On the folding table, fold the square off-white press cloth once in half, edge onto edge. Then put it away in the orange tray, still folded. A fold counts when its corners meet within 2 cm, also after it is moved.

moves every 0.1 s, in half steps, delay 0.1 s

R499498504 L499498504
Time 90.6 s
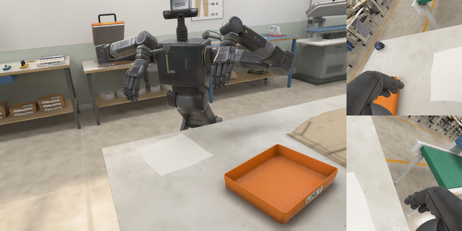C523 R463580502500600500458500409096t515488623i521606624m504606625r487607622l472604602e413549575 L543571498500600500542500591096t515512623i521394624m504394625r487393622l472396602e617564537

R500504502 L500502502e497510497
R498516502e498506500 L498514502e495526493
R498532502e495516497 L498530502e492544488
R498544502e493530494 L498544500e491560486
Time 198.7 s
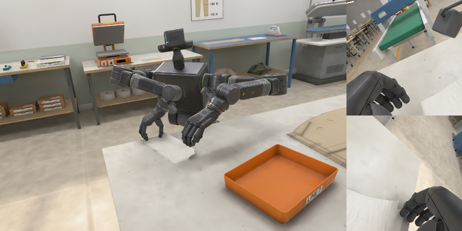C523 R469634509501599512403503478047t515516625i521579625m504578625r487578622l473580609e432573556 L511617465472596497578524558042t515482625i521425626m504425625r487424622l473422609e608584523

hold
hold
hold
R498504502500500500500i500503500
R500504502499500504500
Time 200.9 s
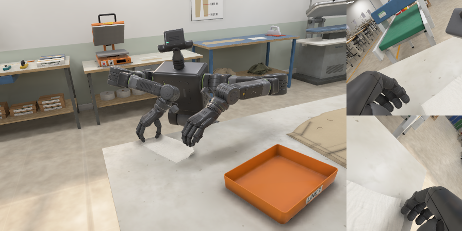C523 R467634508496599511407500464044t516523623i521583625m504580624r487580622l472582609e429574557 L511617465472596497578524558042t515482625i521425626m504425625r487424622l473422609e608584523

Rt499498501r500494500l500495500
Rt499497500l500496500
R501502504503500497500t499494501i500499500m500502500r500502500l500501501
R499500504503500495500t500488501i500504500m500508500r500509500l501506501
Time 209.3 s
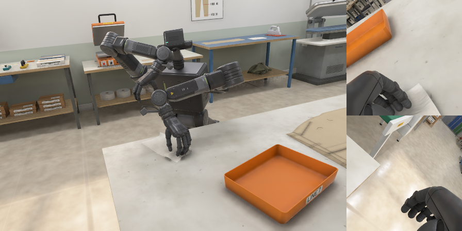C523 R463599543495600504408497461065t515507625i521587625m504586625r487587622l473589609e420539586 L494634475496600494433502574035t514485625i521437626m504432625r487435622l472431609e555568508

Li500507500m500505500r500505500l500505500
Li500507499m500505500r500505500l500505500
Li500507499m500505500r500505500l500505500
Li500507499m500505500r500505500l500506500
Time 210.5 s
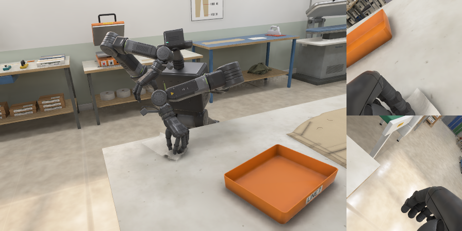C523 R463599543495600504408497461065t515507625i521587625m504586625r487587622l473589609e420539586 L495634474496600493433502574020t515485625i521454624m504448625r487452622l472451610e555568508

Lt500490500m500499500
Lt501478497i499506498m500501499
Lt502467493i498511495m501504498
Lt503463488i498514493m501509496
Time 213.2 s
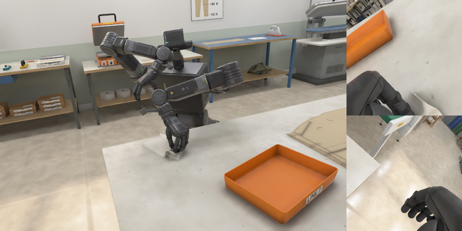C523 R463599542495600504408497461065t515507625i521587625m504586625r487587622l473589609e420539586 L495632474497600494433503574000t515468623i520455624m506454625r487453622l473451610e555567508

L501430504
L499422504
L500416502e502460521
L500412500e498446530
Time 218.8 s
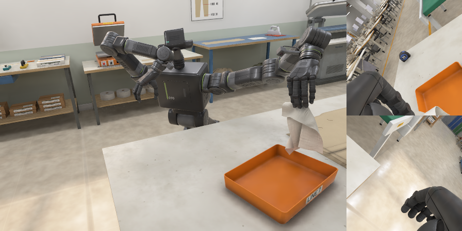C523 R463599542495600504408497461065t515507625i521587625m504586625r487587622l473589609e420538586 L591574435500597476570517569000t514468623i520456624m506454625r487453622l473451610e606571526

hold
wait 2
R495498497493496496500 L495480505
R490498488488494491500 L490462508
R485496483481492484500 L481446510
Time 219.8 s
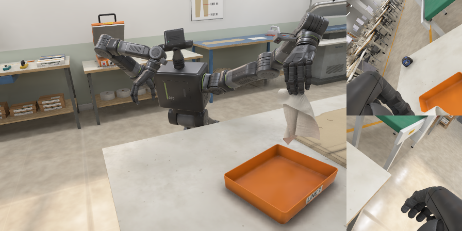C523 R461599536509599487411502454065t515507625i521587625m504586625r487587622l473589609e409542591 L586562436498597477570518569000t514468623i520456624m506454625r487453622l473451610e597562524

R481498473472488478500 L420476518519498516500
R482498471472488478500 L417490517520498519500
R482498471474490478500e451538528 L415494516520500521500e479496491
R482498471474490478500e453540529 L414500518522498521500
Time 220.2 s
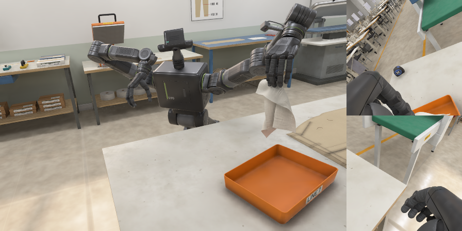C523 R457599529527592470416507446065t515507625i521587625m504586625r487587622l473589609e397550596 L569557440487599490568516572000t514468623i520456624m506454625r487453622l473451610e589559521

R482500471472490478500e450546530 L416500521524498522500
R482500471472488478500 L417504523524498522500
R480500471472488478500 L417506523524498524500
R480498471472490478500 L419506523526498524500
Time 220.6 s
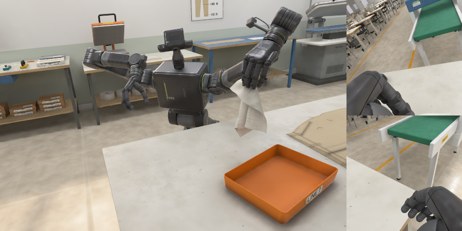C523 R455599522544579457422509438065t515507625i521587625m504586625r487587622l473589609e387559602 L551558444472596506564514575000t514468623i520456624m506454625r487453622l473451610e587560520

R482500471474490476500 L421508526526498524500
R482500471474488476500 L420510528527500524500
R482500471472488478500 L424512529527500524500
R482500471472490478500 L424512529527498526500e510526492
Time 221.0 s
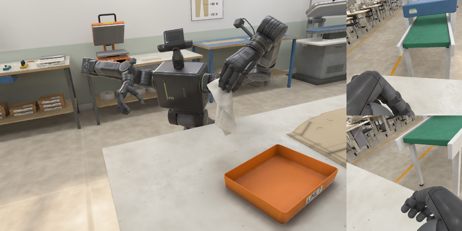C523 R451598514561559447430509429065t515507625i521587625m504586625r487587622l473589609e378575609 L532560450454585525561509578000t514468623i520456623m506454625r487453622l473451610e588566517

R482500470472490478500 L426512531525498526500e513524495
R482500470472490478500 L430512530526498524500
R482502470474488478500 L432514528526498522500
R484502472476490478500 L440510524522498521500
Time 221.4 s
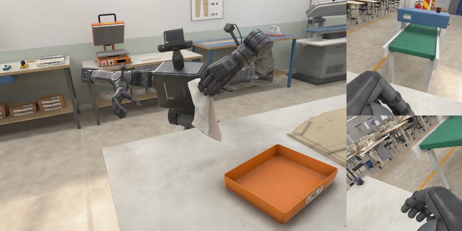C523 R448598507573537443437504422065t515507625i521587625m504586625r487587622l473589609e375587611 L516563456440570540559505581000t514468623i520456623m506454625r487453622l473451610e590571515

R487500477480492481500 L448510524519498518500
R491500484483494486500 L457508521515498516500
R492498488486496489500 L464506517514498513500
R495500493 L470504514512500511500e498506498
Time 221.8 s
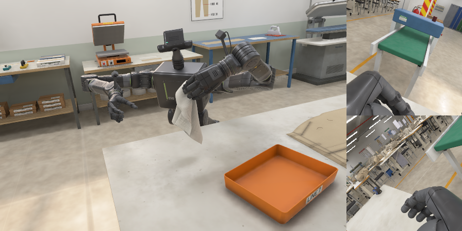C523 R446598502580520444443500418065t515507625i521587625m504586625r487587622l473589609e374597611 L505564460432556547557501582000t514468623i520456623m506454625r487453622l473451610e591576514

L477502511509500508500
L488500508
hold
hold
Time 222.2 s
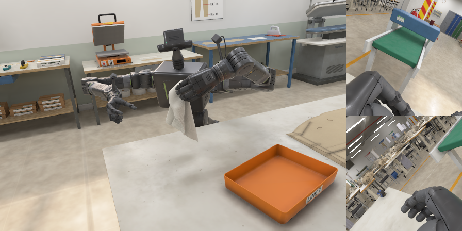C523 R445598501581517444443500418065t515507625i521587625m504586625r487587622l473589609e374598611 L501565462429550550557500582000t514468623i520456623m506454625r487453622l473451610e591576514

hold
hold
hold
hold
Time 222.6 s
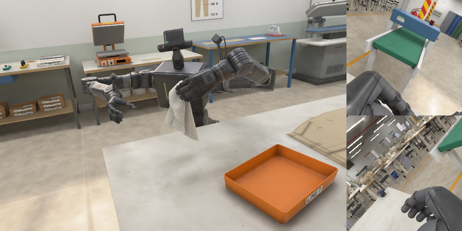C523 R445598501581517444443500418065t515507625i521587625m504586625r487587622l473589609e374598610 L501565462429550550557500582000t514468623i520456623m506454625r487453622l473451610e591576514

hold
hold
hold
hold
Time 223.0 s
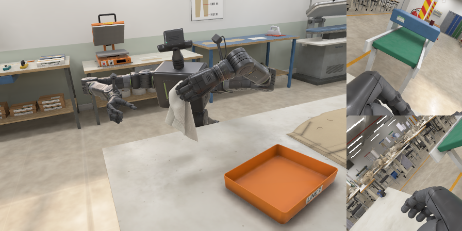C523 R445598501581517444443500418065t515507625i521587625m504586625r487587622l473589609e374598610 L501565462429550550557500582000t514468623i520456623m506454625r487453622l473451610e591576514

hold
hold
hold
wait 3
R501494496t500504500i500494500m500495500r500495500l500496500 L495494505500492500500
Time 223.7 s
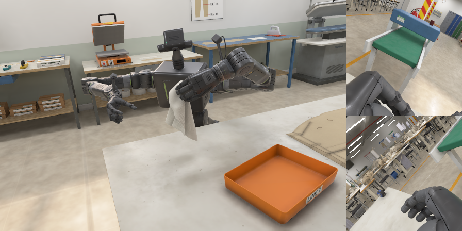C523 R445598501581517444443500418065t515507625i521587625m504586625r487587622l473589609e374598610 L501565462429550550557500582000t514468623i520456623m506454625r487453622l473451610e591576514

R501488488t500510500i500489500m500489500r500489500l500491500 L489490506500484500500
R500484482t500511500i500487500m500488500r500488500l499489500 L484488507500476500500
R500484480500502500500t500510500i500489500m500489500r500489500l499490500 L482486508500472500500
R501482476500504500500t500509500i500495500m500495500r500495500l500497500 L480484508500468500500
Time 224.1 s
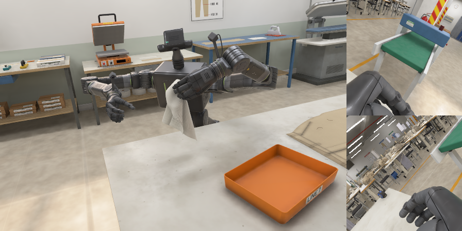C523 R445596498581517444443500418043t515516625i521575625m504575625r487576622l472578610e375596608 L498564462424550541546499589000t514468623i520456623m506454625r487453622l473451610e594575516

R500480473t500503500i500497500m500497500r500496500l500496500 L477482509500466500500
R500478471500504500500t500503500 L475482511498464500500
R500480471t500505499i500496500m500497500 L475484511498464500500e504458521
R500478471500504500500t500502500i500499500m500499500 L475482511500464500500
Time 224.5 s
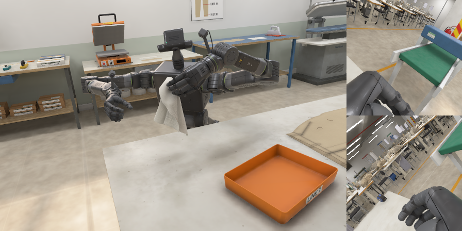C523 R446592492579517442441500420033t515522625i521570625m504571625r487571622l472573610e376594603 L493561462416550520523500597000t514468623i520456623m506454625r487453622l473451610e597570520

R500480473 L476482509502466500500
R502480472498504500500t500499500 L476484509500466500500
R500478471i500501500 L476484509500464500500
R500478471500504500500 L475482511500464500500e471466504
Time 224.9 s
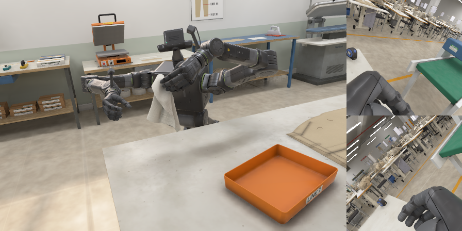C523 R446588485578517440439500421030t515524624i521569625m504570625r487570622l472573610e379591598 L488558463414551499499500600000t514468623i520456623m506454625r487453622l473451610e596561524

R500478473 L473482511500464500500e462474494
R502482474500504500500 L474484509500466500500e457478491
R501480476 L476484507500468502500
R500484480 L482486506500472502500
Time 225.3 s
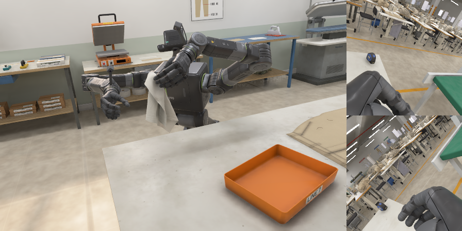C523 R446584478577517438437500422031t515524624i521570625m504570625r487570622l472573610e382588592 L482555464417550475471500596000t514468623i520456623m506454625r487453622l473451610e587553524

R502484482500502500500 L484486507500476500500e464480496
R501488488 L488488508500482500500e469492491
R500490492 L491492504500488500500e475498491
R501496496 L495496503500494500500
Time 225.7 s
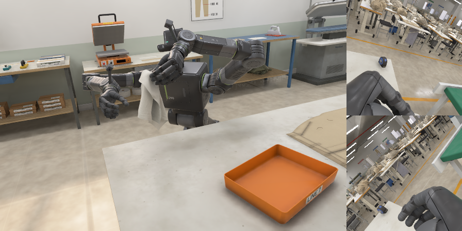C523 R446582475576517437436500423031t515524624i521570625m504570625r487570622l472573610e384586590 L480553464421550465459500591000t515468624i520456623m506454625r487453622l473451610e582550523

hold
hold
hold
hold
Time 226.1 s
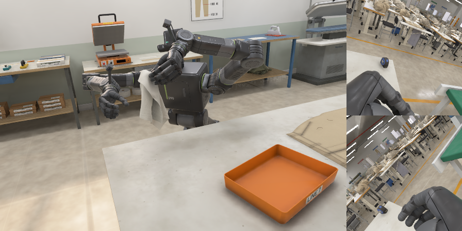C523 R446582474576517437436500423031t515524624i521570625m504570625r487570622l472573610e384586589 L479552464422550463458500591000t515468624i520456623m506454625r487453622l473451610e580550523

hold
hold
hold
hold
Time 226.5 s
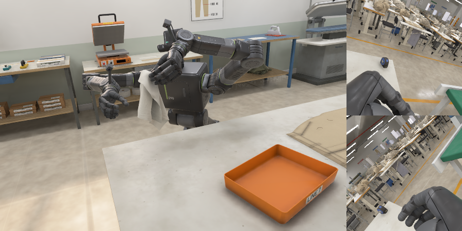C523 R446582474576517437436500423031t515524624i521570625m504570625r487570622l472573610e384586589 L479552464421550464458500591000t515468624i520456623m506454625r487453622l473451610e580550523

hold
hold
hold
hold
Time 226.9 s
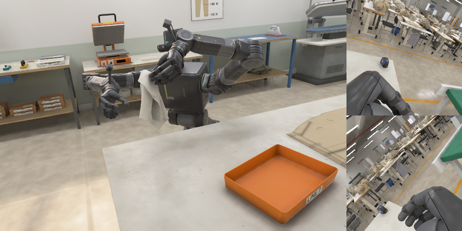C523 R446582475576517437436500423031t515524624i521570625m504570625r487570622l472573610e384586589 L479552464421550464458500591000t515468624i520456623m506454625r487453622l473451610e580550523

hold
hold
hold
hold
R519502496
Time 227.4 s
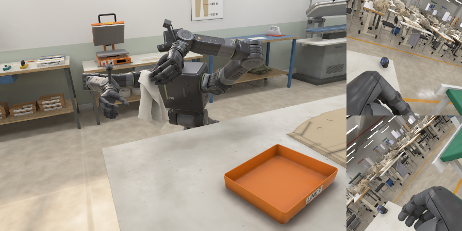C523 R446582475576517437436500423031t515524624i521570625m504570625r487570622l472573610e384586589 L479552464421550464458500591000t515468624i520456623m506454625r487453622l473451610e580550523

R539506490
R555510483e525510460
R558510478e530510455
R555512473e535512452
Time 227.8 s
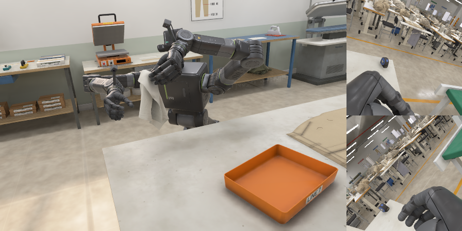C523 R452583472576517437436500423031t515524624i521570625m504570625r487570622l472573610e387588584 L479552464422550464458500591000t515468624i520456623m506454625r487453622l473451610e580550523

R548510469e534510456
R537506471
R527506479
R514500491
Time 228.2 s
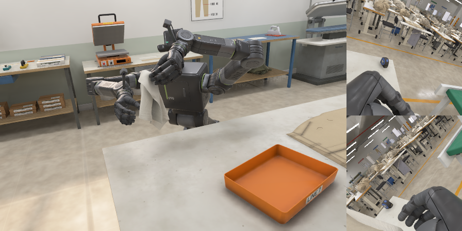C523 R463586466576517438437500423031t515524624i521570625m504570625r487570622l472573610e394589575 L480553464422550464458500591000t515468624i520456623m506454625r487453622l473451610e580550523

hold
hold
hold
hold
R500498498t500503500i500498500m500497500r500497500l500497500
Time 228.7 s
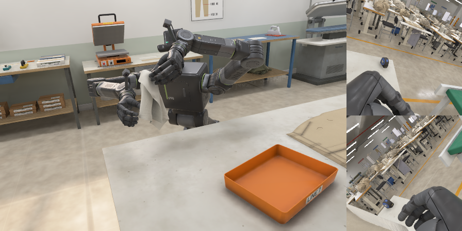C523 R465586464576517437436500423031t515524624i521570625m504570625r487570622l472573610e395590574 L480552464421550464458500591000t515468624i520456623m506454625r487453622l473451610e580550523

R501498496t500505500i500496500m500495500r500495500l500495500
Ri500496500m500495500r500495500l500495500
Rt500504500i500495500m500495500r500495500l500494500
Rt500504500i500495500m500495500r500495500l501494500
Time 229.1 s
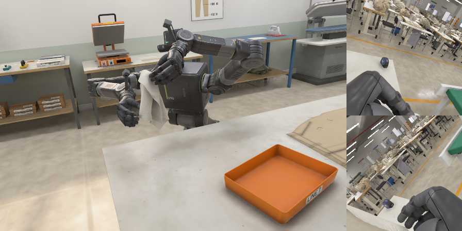C523 R465586463576517437436500423023t515528624i521566625m504565625r487566622l472568610e396590573 L480553464421550464458500591000t515468624i520456623m506454625r487453622l473451610e580550523

Rt500504500i500495500m500495500r500495500l501494500
R500498502t500504500i500495500m500495500r500495500l500494500
Rt500504500i500495500m500495500r500495500l500494500
Rt500504500i500495500m500495500r500494500l500494500
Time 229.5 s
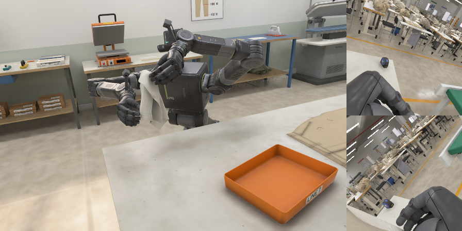C523 R465586463576517437436500423012t515533624i521560625m504559626r487560622l473561610e396590573 L480553464421550464458500591000t515468624i520456623m506454625r487453622l473451610e580550523

Rt500504500i500495500m500494500r500494500l500494499
Rt500504500i500495500m500494500r500494500l500494499
Rt500505500i500495500l500498500
Rt500505500i500494500m500494500r500494500l500496500
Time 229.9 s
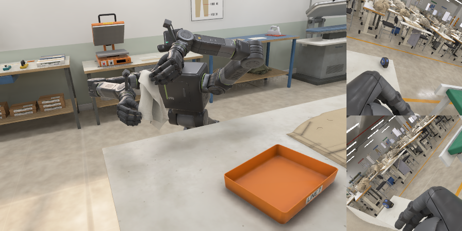C523 R465586463576517437436500423001t515537624i521554626m504552626r487553622l472553609e396590573 L480553464421550464458500591000t515468624i520456623m506454625r487453622l473451610e580550523

Rt500505500i500494499
Rt500507499m500496499
Rt500510497i499494498m500496497
Rt502522492i498488496m501492496
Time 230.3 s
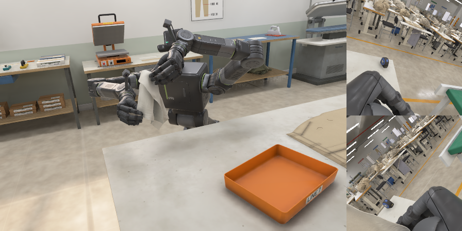C523 R465586463576517437436500423000t515538626i522551626m504550627r487547622l472549609e396590573 L480553464421550464458500591000t515468624i520456623m506454625r487453622l473451610e580550523

Rt503532485i497483492m501489494
Rt504534484i497482492m501488494
hold
hold
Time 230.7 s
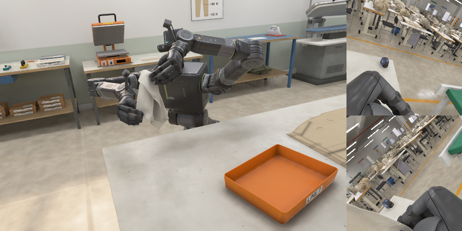C523 R465586463576517437436500423000t514540625i523549625m502549627r487547622l472549609e396590573 L480553464421550464458500591000t515468624i520456623m506454625r487453622l473451610e580550523

hold
hold
hold
hold
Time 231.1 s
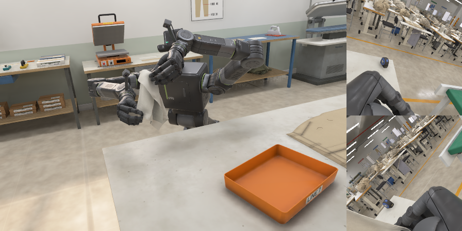C523 R465586463576517437436500423000t514540625i523549625m502549626r487547622l472549609e396590573 L480553464421550464458500591000t515468624i520456623m506454625r487453622l473451610e580550523

R497490505503500507500 L504498501500502502500
R494484509506500511500 L511500498500506502500
R492476510507500516500 L517500496500512502500
R491474512510498521500 L520502494500514502500
